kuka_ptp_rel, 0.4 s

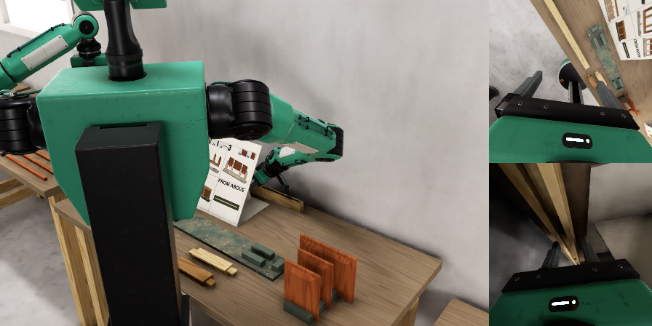R joints 49 40 -80 57 -74 26 -52, 716 -324 814, 47 42 -77, -69 73 -3, 42. L joints 82 39 -60 113 94 -115 73, 512 176 1295, 0 0 -100, 0 -100 0, 110. Torso joints 821. Base. Camera -946 -172 1775, 89 -6 -46, -8 -100 -3

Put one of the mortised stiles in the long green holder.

R: PTP_REL {A1 -0.48, A2 -2.20, A3 0.93, A4 -3.12, A5 1.00, A6 0.36, A7 -2.22}
